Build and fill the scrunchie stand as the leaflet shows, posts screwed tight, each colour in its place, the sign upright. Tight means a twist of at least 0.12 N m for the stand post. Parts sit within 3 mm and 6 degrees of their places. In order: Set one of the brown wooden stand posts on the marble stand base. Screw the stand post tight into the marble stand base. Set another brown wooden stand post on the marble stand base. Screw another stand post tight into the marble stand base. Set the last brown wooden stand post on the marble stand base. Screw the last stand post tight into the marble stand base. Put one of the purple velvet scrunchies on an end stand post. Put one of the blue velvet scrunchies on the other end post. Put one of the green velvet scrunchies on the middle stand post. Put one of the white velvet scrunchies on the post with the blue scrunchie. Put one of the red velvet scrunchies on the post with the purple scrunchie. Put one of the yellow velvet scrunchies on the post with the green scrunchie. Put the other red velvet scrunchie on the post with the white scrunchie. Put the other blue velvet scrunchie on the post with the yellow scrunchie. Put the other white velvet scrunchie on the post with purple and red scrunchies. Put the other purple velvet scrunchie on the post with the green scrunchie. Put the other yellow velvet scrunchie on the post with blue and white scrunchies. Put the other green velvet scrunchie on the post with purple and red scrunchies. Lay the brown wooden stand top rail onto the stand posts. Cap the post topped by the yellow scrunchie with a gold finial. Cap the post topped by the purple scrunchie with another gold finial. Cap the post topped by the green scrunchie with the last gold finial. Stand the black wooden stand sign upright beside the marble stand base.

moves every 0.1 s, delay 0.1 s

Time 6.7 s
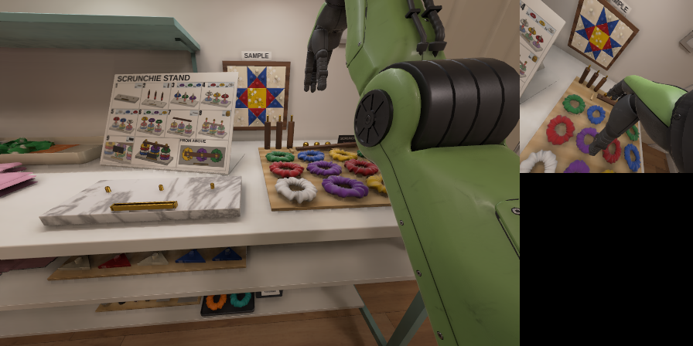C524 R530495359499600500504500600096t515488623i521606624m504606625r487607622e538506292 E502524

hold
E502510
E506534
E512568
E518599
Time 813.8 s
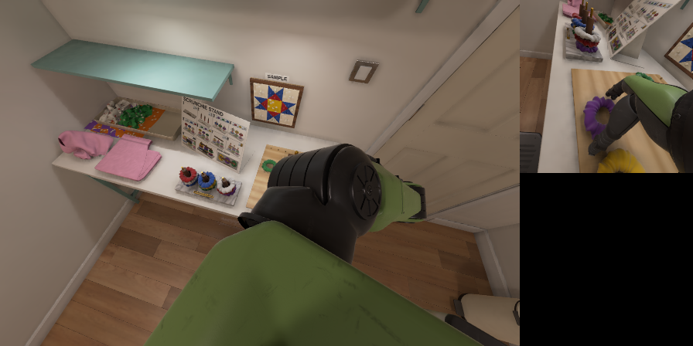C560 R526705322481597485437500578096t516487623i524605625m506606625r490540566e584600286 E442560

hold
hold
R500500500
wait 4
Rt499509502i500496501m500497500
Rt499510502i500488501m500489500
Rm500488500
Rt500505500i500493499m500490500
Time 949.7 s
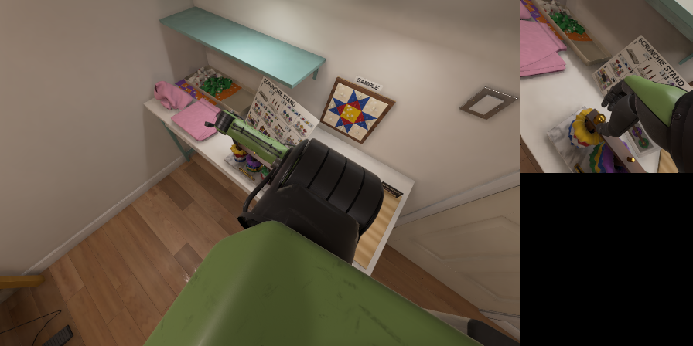C560 R473659390498600500532501595034t514522624i524571625m506571625r490540566e527616322 E442560

hold
R500499500
hold
hold
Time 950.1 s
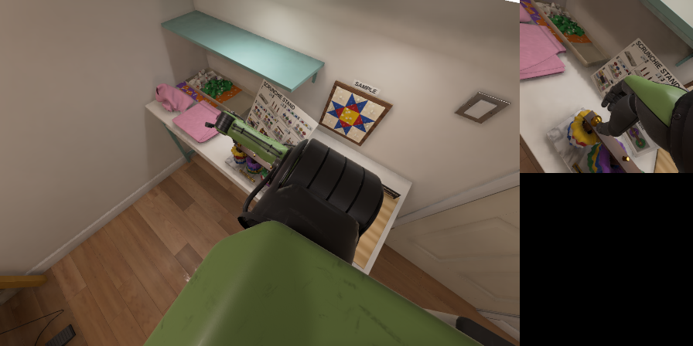C560 R473660389498600500532501595033t515523624i524571625m506571625r490540566e527616322 E442560

hold
R504500499500498498500
R508501498500496496500
R510502498500495495500
R511502498500495495500
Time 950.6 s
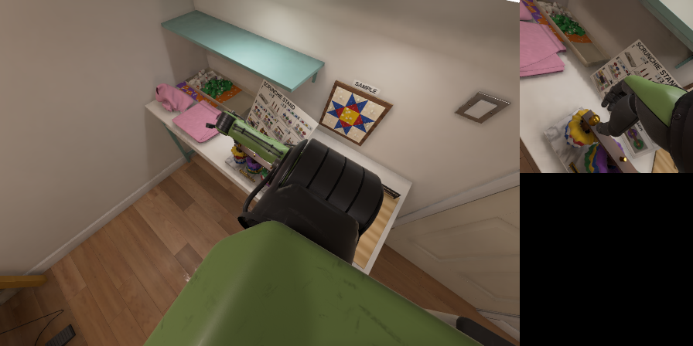C560 R475660389501600500529500596033t515523624i524571625m506571625r490540566e530616322 E442560

R514502497500493493500
R517503497500491491500
R521502497500490490500
R524502496500489489500
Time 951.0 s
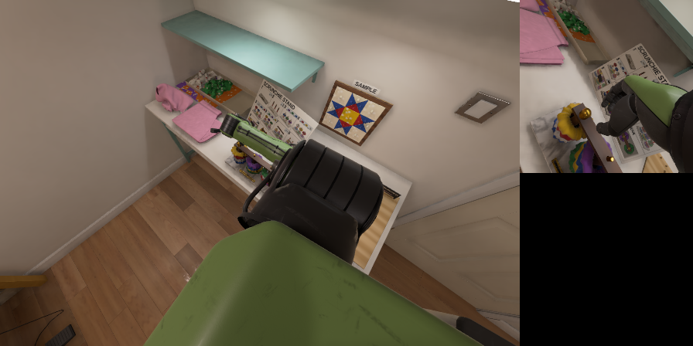C560 R482661388512599500517498598033t515523624i524571625m506571625r490540566e536615321 E442560

R524502496499488488500
R524502496499487488500
R524503495499487488500
R525504494499487488500
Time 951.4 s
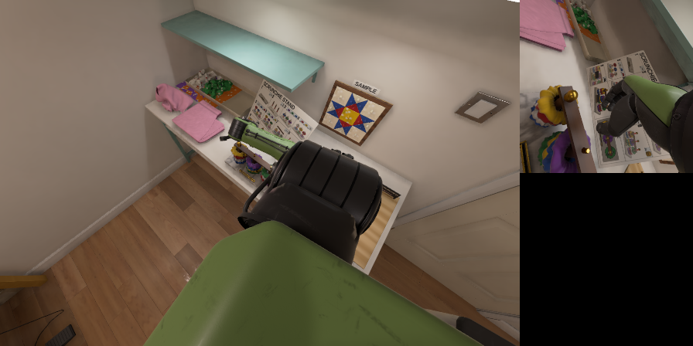C560 R493662386529596504499496600033t515523624i524571625m506571625r490540566e545612321 E442560

R525504493500487489500
R525504493500487490500
R525506492499486490500
R523507491499486490500
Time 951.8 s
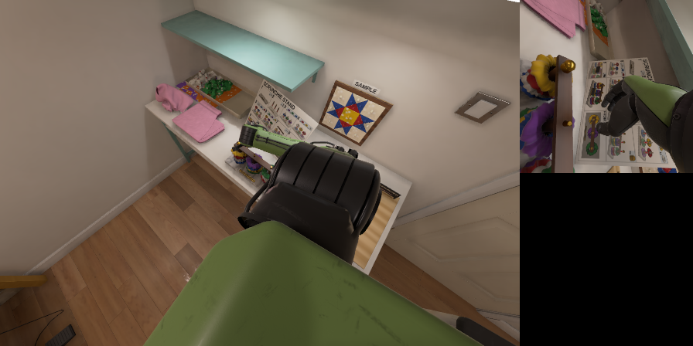C560 R504664384543590511479499598033t515523624i524571625m506571625r490540566e556607320 E442560

R523510489498486491500
R524513488498485494500
R525517486498486497500
R524520483497488501500
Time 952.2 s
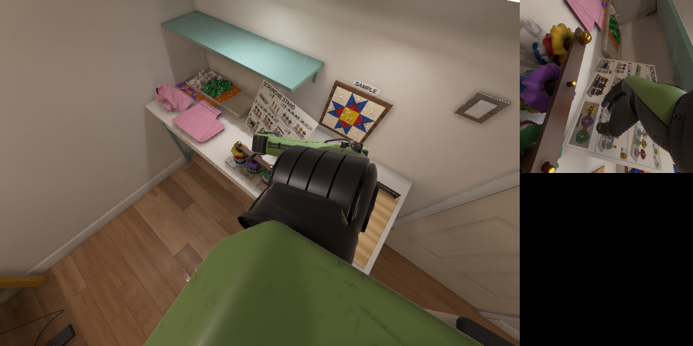C560 R515668379550585519458504591033t515523624i524571625m506571625r490540566e567599318 E442560

R524524478495491506500
R523526475493495511500
R522524475492499513500
R520521477491503514500
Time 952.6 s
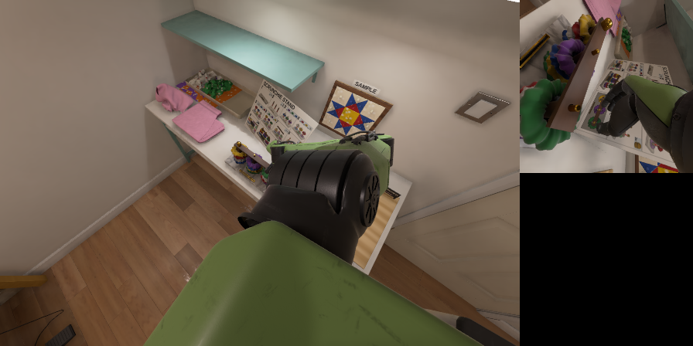C560 R525678370538591517448506585033t515523624i524571625m506571625r490540566e576589317 E442560

R518518479491506514500
R517515481491508514500
R516513483491509513500
R516511485491509512500
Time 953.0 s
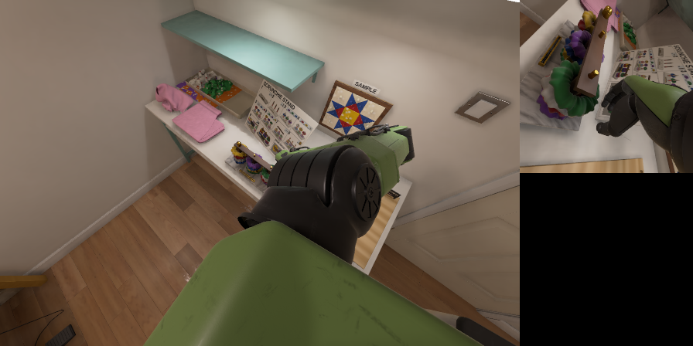C560 R531686362520598502454507589033t515523624i524571625m506571625r490540566e581583316 E442560

R516508487492510511500
R516507488492511511500
R515506489492511510500
R515506490492511510500
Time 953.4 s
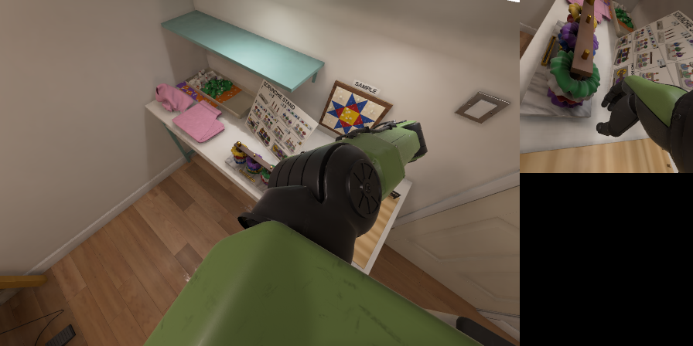C560 R537690356502599488467512594033t515523624i524571625m506571625r490540566e583580315 E442560

R516505492492512509500
R516503493493512508500
R510501496495508505500
hold
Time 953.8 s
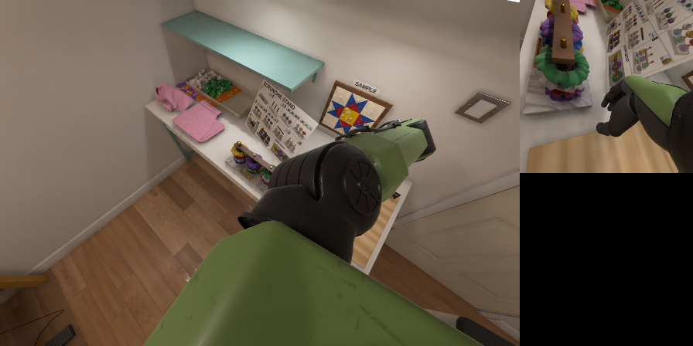C560 R543691352487597478481519596033t515523624i524571625m506571625r490540566e584578315 E442560

hold
hold
hold
hold
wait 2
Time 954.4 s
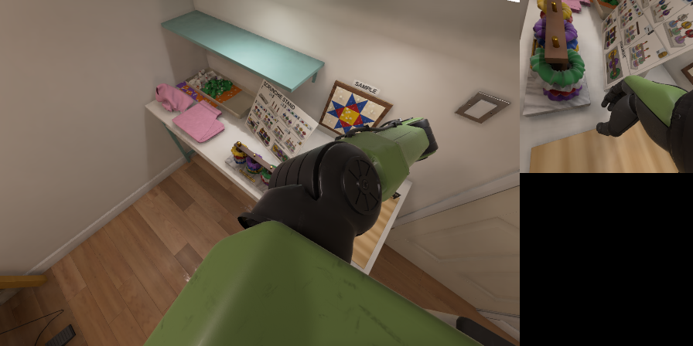C560 R543691352486597478482519596033t515523624i524571625m506571625r490540566e584578315 E442560

R507501498497505504500
R514502496494511507500
R519502495493514508500
R519502496493514507500
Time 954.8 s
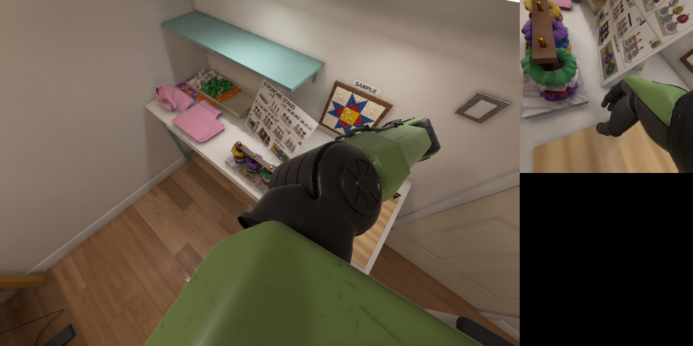C560 R548692351476593473492525596033t515523624i524571625m506571625r490540566e585577314 E442560

R520501497493515507500
R520500498493515506500
R521500498494515506500
R523500499494515506500
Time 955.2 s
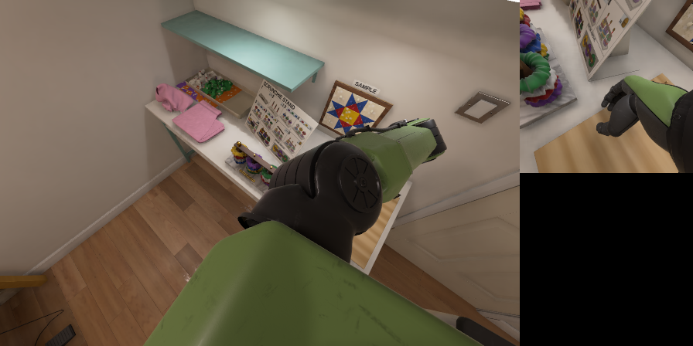C560 R556692350461587471510535593033t515523624i524571625m506571625r490540566e587577312 E442560

R525499501495516505500
R527499503495516504500
R529498504496516503500
R531498505497516503500
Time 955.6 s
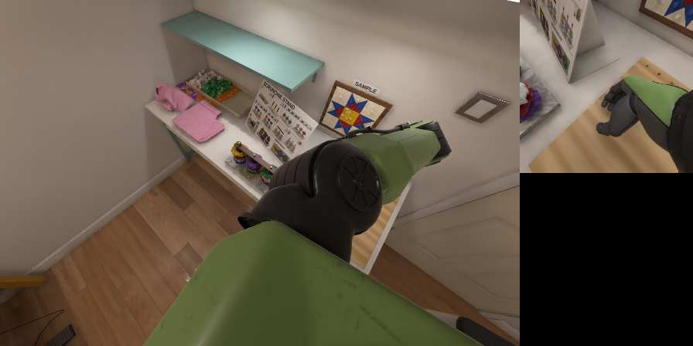C560 R567691351449582475529543585033t515523624i524571625m506571625r490540566e588577310 E442560

R534498506497517502500
R536497507498517501500
R539497508499517500500
R541498508501517499500
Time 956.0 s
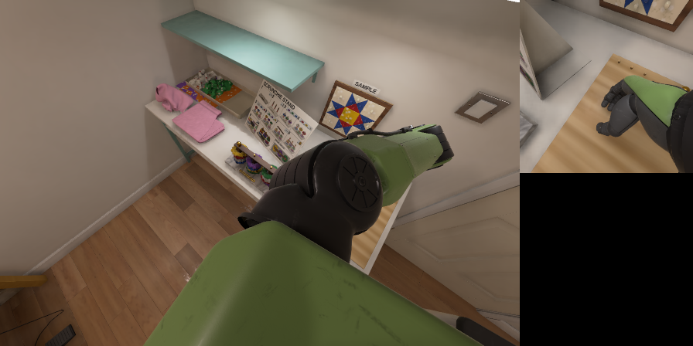C560 R582690355442580486548547574033t515523624i524571625m506571625r490540566e589578308 E442560

R543498508502516497500
R543497508503515496500
R544496507504513494500
R544496506504511492500
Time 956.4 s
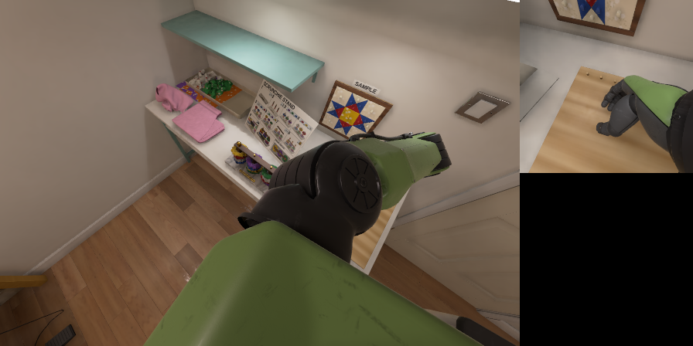C560 R601689359445584502565541564033t515523624i524571625m506571625r490540566e589581305 E442560

R543495505504509491500
R542495504505507489500
R541495502504504486500
R537497500503501484500
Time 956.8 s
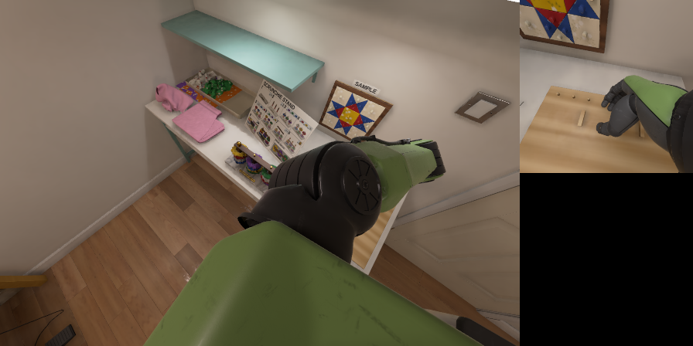C560 R620687361460591512577526558033t515523624i524571625m506571625r490540566e588584304 E442560

R531498499502498483500
R524498498500495484500
R517497499498492485500
R511498499497490486500
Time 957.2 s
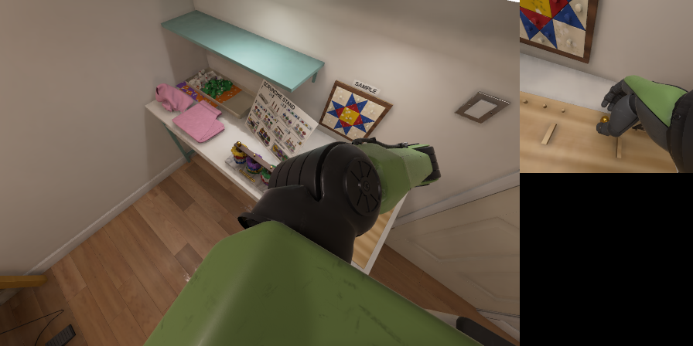C560 R632686360481598510577508564033t515523624i524571625m506571625r490540566e587586303 E442560

R506499500496489488500
R502500500496490490500
R500500501497492492500
R500499501497493494500
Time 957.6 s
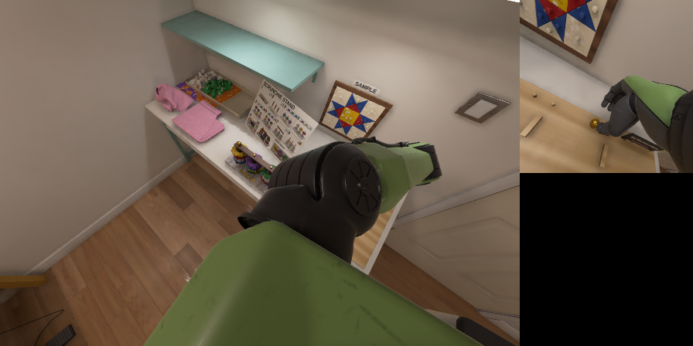C560 R634686360495600503567501574033t515523624i524571625m506571625r490540566e588585303 E442560

R499499500498494496500
R499500500498496498500
R499500500499498499500
hold
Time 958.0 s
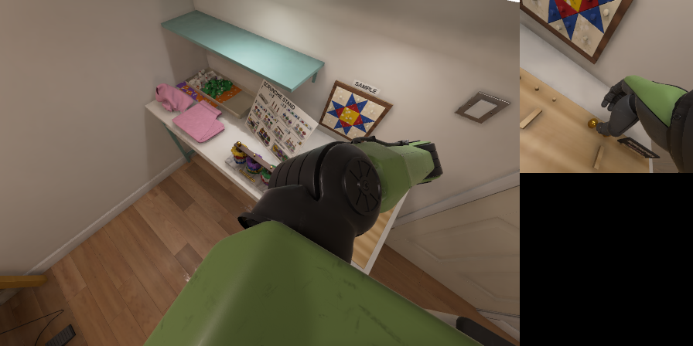C560 R633686360499600500563500578033t515523624i524571625m506571625r490540566e588584304 E442560

hold
R500500499
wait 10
R500501500
R500507500e499508500
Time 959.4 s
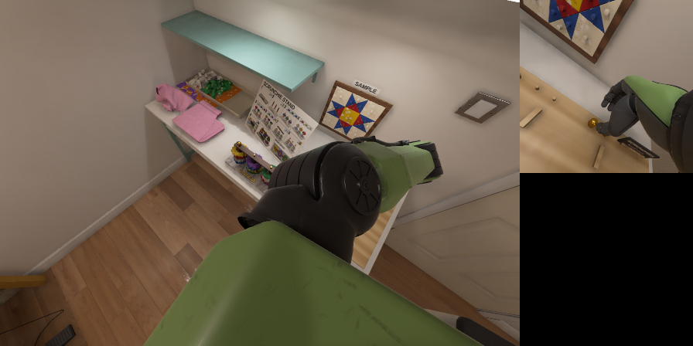C560 R634687360499600500563500578033t515523624i524571625m506571625r490540566e588585304 E442560

R500516500e500517500
R500523500e499525500
R501526501e497528499
R500524501e498526499
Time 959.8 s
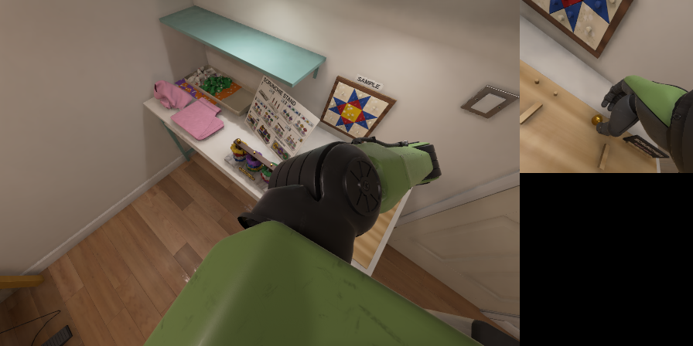C560 R634687360499600500562500578033t515523624i524571625m506571625r490540566e587586303 E442560

R500519500e502518501
R500511500
hold
hold
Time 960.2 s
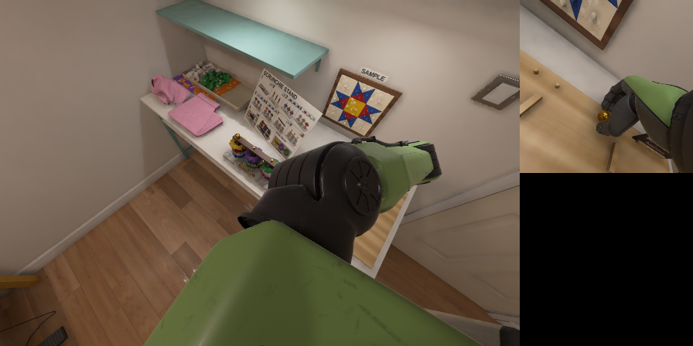C560 R634687360499600500562500578033t515523624i524571625m506571625r490540566e587585304 E442560

hold
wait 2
Rt500505500i500492500m500495500
Ri500491500
Rt500505500i500495500m500495500
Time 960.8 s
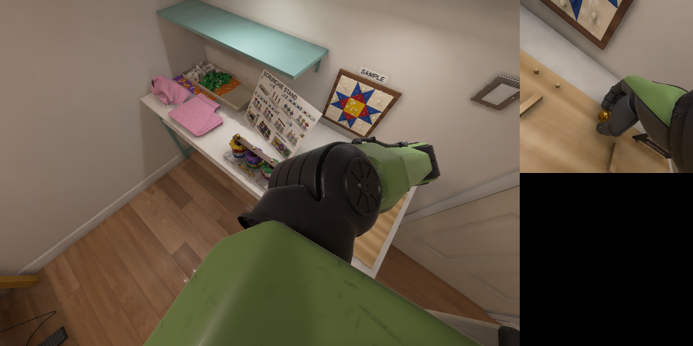C560 R634687360499600500562500578028t515525624i524567625m506569625r490540566e587586303 E442560

Rt500504500i500496500m500495500
Rt500504500m500495500
Rt500501500i500499500m500499500
Rt500509498i499495499m500496499r500500499
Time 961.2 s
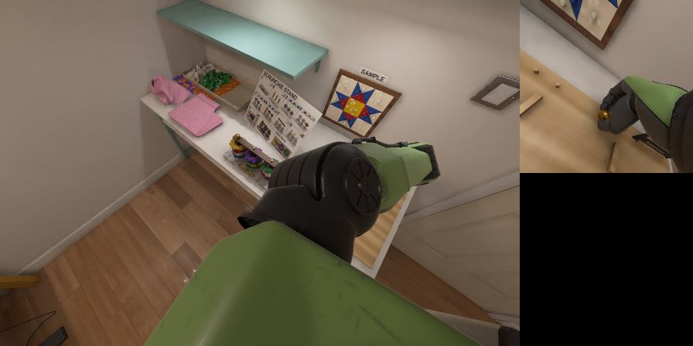C560 R634687360499600500563500578018t515530625i524562625m506563625r490540566e587586304 E442560

Rt501518494i498491497m500493496r500500497
Rt501516495i499492497m500493497
Rt502513496r500500497
Rt502511497i499493498r500500497
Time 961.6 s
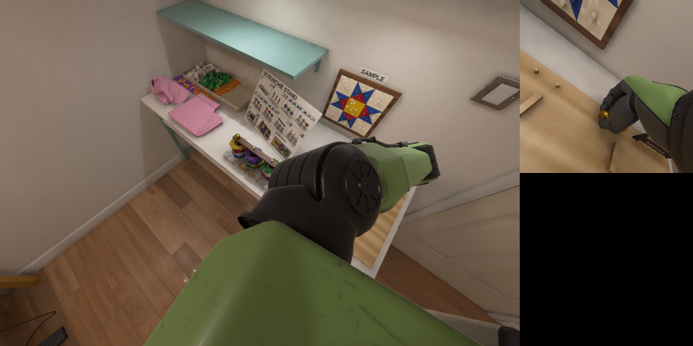C560 R634687360499600500562500578014t515533624i524561625m506562625r490540563e587586303 E442560

hold
Ri499494499r500500497
R500497500t501510497m499495498r500501497
R500491500t501509498i499495499e501490501
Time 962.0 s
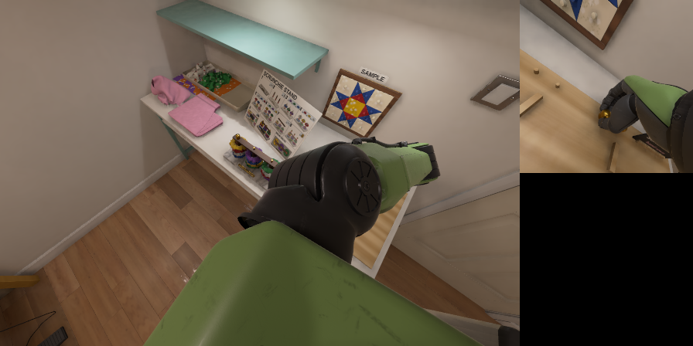C560 R634687360499600500563500578014t515532624i524560625m506562625r490540560e587585304 E442560

R500482500t501508498i499496499m500496499r500501498e501482501
R500475499t501507498r500501498e502475501
R500472499t501506498m500497499e503470501
R499473499t501505499i499497499m500498499r500501500e502471501
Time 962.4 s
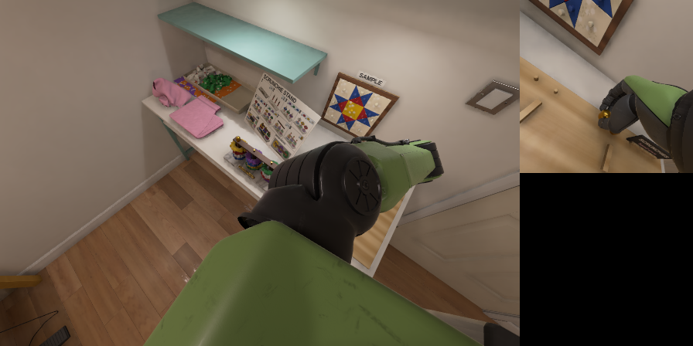C560 R634686360499600500563501578015t515532624i524560626m506562625r490542557e588582304 E442560

R499477500e501476500
R500483500m500497499r500500501e497486498
R500491499
hold
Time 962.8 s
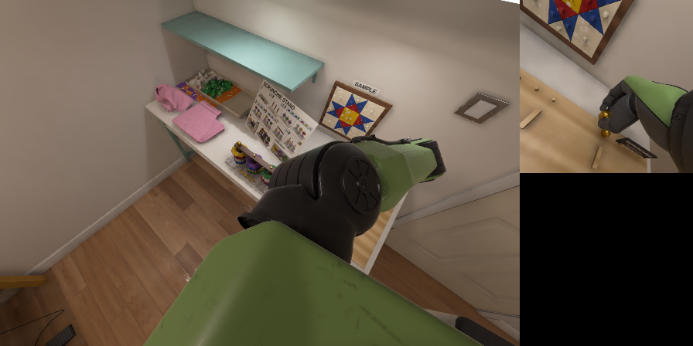C560 R634686360499600500563500578015t515531624i523560625m506562625r490542557e588584304 E442560

Ri500498499m500498499r500500501
Rt501504499
Rr500499502
hold
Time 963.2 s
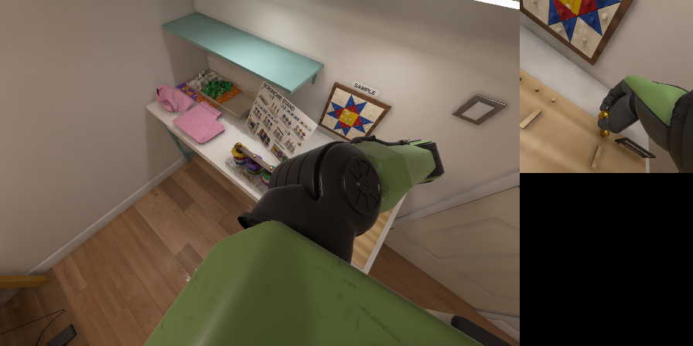C560 R634686360499600500563501578015t516531624i524561625m506562625r490542558e588584304 E442560

R496499501500499499500t500506498i500497499m500497499
R491499502499498499500t500507498r500501499
R484500503498497498500t500508498i499496499m500496499r500501498
R477502503498497498500t501509498i499495499m499495499
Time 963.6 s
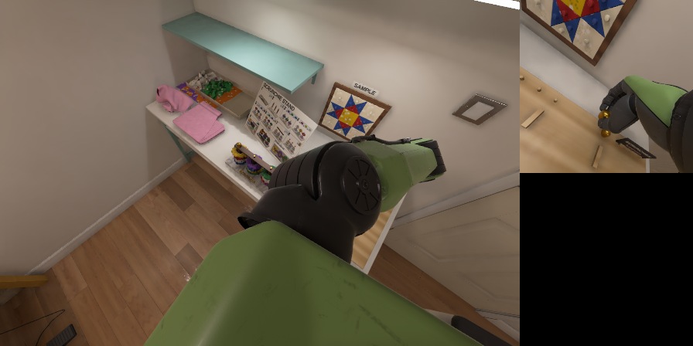C560 R631686360500600499561501579015t515532624i524560625m507562625r490542559e589581305 E442560

R469504502499497497500t501510498r500501498
R462505501500498496500t501509498
R457505501501499495500t501507498i499497499m500497498
R456505500502500495500t501505499m500498499
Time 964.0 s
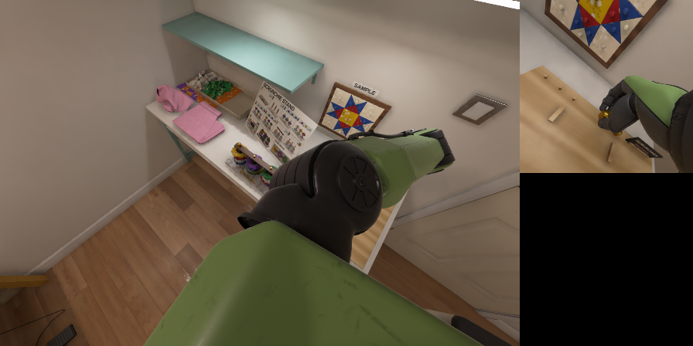C560 R617688361506600498558498581014t515532624i524560625m506562626r490543556e589577308 E442560

R454503501503501496500t501503499i500498499r500499501
R453501502504502496500t500502499m500499499r500499503
R454499502505502496500i500499500m500499500r500498504
R455497502505503496500r500499504
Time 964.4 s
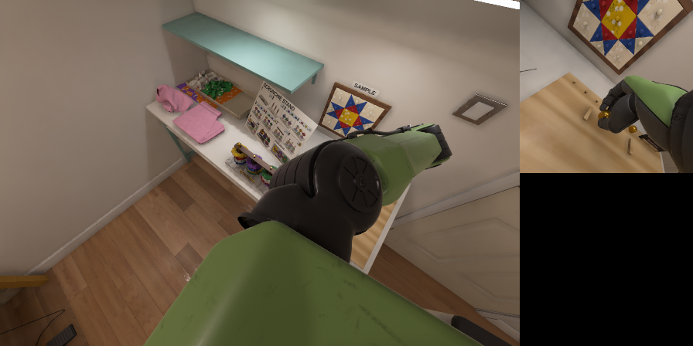C560 R598689362513599504559490580015t515531624i524560625m506562625r490542558e587579310 E442560

R456495502504503497500t501507498i499497499m500497499r500499502
R456493502504503498500t501508498i499495498m500495498r500501499
R456490502504503498500r500500497
R456487501504503499500t501508498
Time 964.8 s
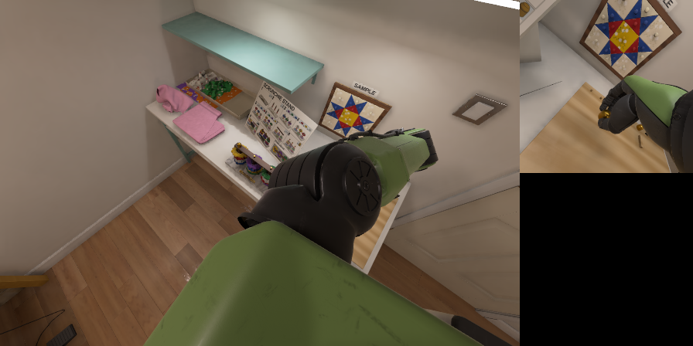C560 R579687363517598510562481576014t515532624i524560625m506562625r490542560e584583311 E442560

R455486501503503499500t501510498r500501497
R455486501503503500500
R455485501502503501500
R457485500502503502500t500508498r500501499
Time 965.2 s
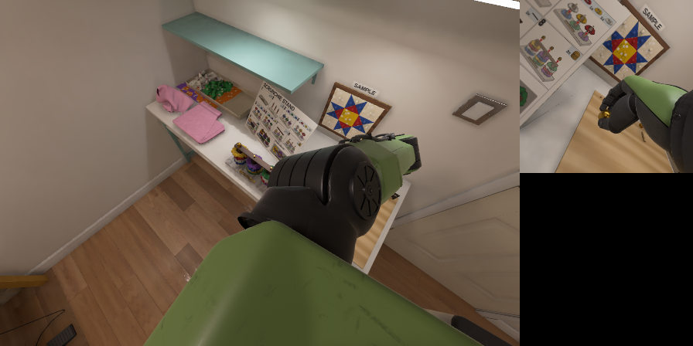C560 R561681364519597514565477572014t515532624i524560625m506562625r490543557e581589311 E442560

R457485500501502503500t500506498i499497499m500497499
R457485500500502503500t500504499i500498500m500498499r500500501
R457485501500502503500r500499502
R457485502500501504500t500504499r500498503
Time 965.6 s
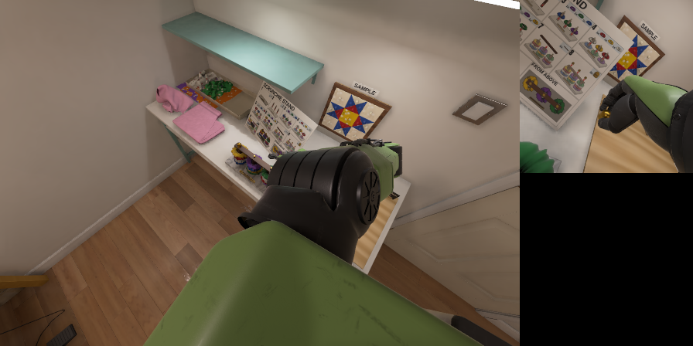C560 R542674364516597516568478570015t515531624i524560625m506562625r490543557e575597312 E442560

R458486503499500505500t500503499i499498499
R458486504499500505500i499499499m500498499r500499502
R458486504498500505500t500502500m500499500r500500502
R458486505498499505500t500505499m500498500r500500502
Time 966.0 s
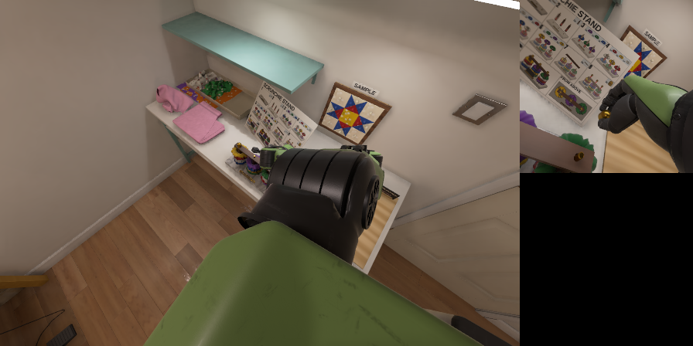C560 R524668366510598514570483569015t515531624i523560625m506562625r490541559e566605312 E442560

R457487506497498506500t501509498i500496499m500496499r499500500
R457488507497497506500r500501498
R461491508496497505500t501507498
R465494509495497504500t500505499i499498500m500497499
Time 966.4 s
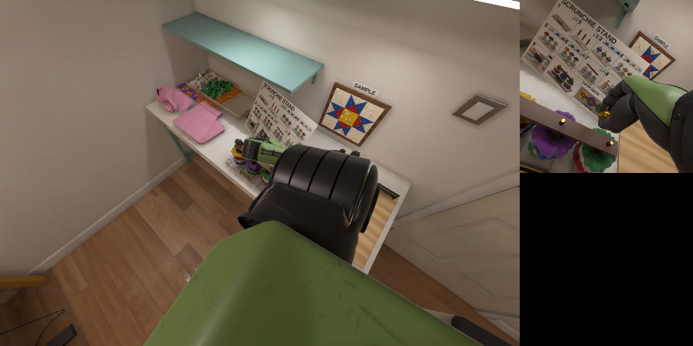C560 R506663368502599510569491572014t515532624i524560625m506562626r490542559e554612314 E442560

R471499509495497503500t500504499
R476502508495496502500t500503499i499499500m500498499r500499501
R484505506495497500500t500502499r500499502
R490505505496498500500r500499503
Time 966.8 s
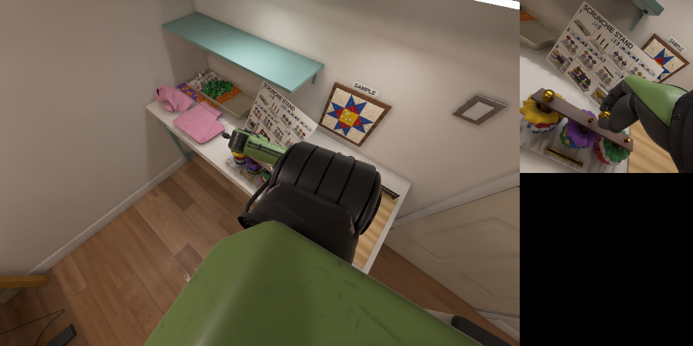C560 R494663371499600503565498576015t515531624i523560626m506562626r490542559e543617315 E442560

R496503502498499500500t500502500i500499500r500499503
R499501500t500504499
Rt501506499i500498499m500497499r499500500
Rt501505499r500500499
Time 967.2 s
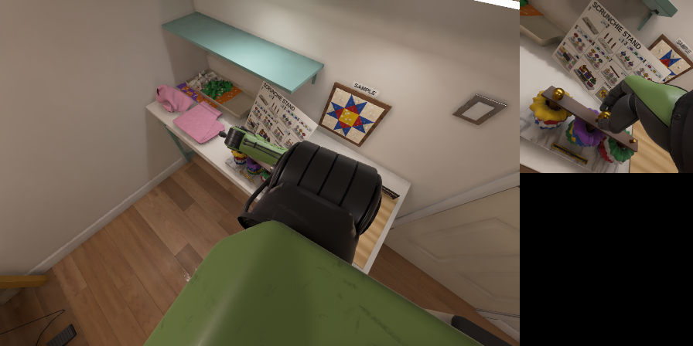C560 R492664372499600500564500577015t515531624i524560626m506562625r490541562e541617315 E442560

Rt500503499i500499499m500498499
hold
hold
Rt500506499i500498500m500497499
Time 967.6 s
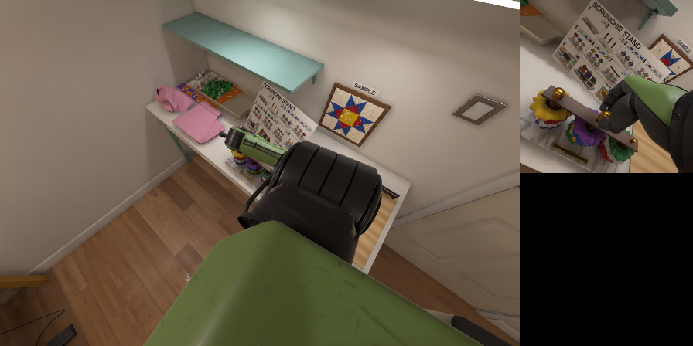C560 R492664372499600500564500577015t515531624i524560625m506562625r490541561e541617315 E442560

Rt501509498i499496499m500495498r500501499
Rt501510498i499495499r500501497
R500499500500501500500t500508498i499496499
Rt500506498i500497499m500496498r500501497
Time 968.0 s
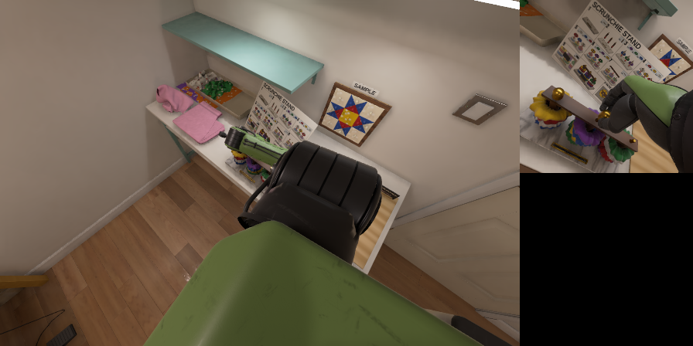C560 R492664372499600500564500576014t515532624i524560625m506562625r490542559e541617315 E442560

R501500501500502500500t500504499i500498499m500497499
Rt500503499m500498499r500500501
Ri500499500r500499502
Rr500499503
